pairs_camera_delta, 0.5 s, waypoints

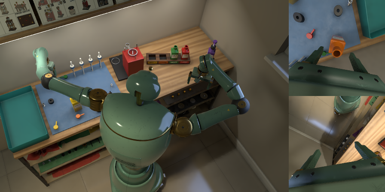R 327 -70 1581, -4 55 83, -94 -29 15, 110. L -678 -157 1856, -4 55 83, -99 -15 4, 84. Base. Camera 2451, 4 -55 -83

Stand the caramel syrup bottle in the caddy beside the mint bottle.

R: position x=+0 y=+0 z=+0 rotation rx=-0.2 ry=-0.1 rz=+0.1 | L: position x=-2 y=+33 z=+50 rotation rx=+0.1 ry=+0.0 rz=+0.1 grip=-12 | base forward=+0 left=+0 turn_left=+0.0
